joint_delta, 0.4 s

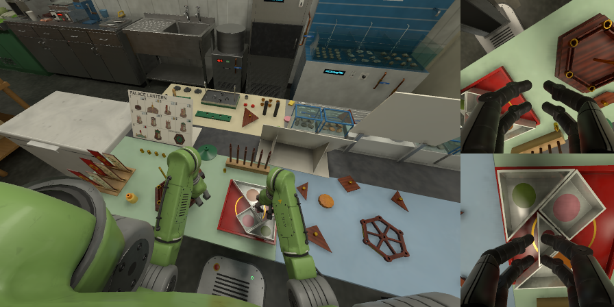R joints -20 -26 50 84 129 139 58, 390 -75 930, 0 3 -100, 0 100 3, 9, tips 18 -12 146, 18 13 147, -18 12 146, -18 -13 147. L joints 3 -51 74 96 106 164 -17, 333 210 1021, 0 0 -100, 51 86 0, 16, tips 19 16 147, 18 -16 146, -18 -16 146, -18 16 146. Torso joints 820. Base. Camera 104 18 1660, 59 14 -79, 24 -97 0

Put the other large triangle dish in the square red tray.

R573368661526400624331501t500499500i500500500m500500500r500501499 L500500500500500500500501t500500499i500500500m500499500r500501500 B500500500
